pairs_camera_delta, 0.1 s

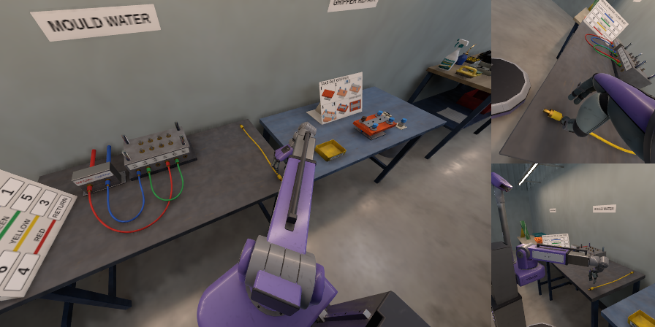R 186 26 953, 2 71 71, -96 22 -19, 35, tips 15 23 122, 23 73 123, 6 73 123, -9 31 78, -19 32 71. Base. Camera 808, 0 -67 -75

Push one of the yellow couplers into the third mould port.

position x=+2 y=+13 z=+13 rotation rx=-4.0 ry=-2.8 rz=-1.6 grip=+1 thumb thumb_x=+0 thumb_y=+0 thumb_z=+0 middle middle_x=+0 middle_y=+1 middle_z=+0 ring ring_x=+0 ring_y=+0 ring_z=+0 little little_x=+1 little_y=+0 little_z=+1 | base forward=+0 left=+0 turn_left=+0.0
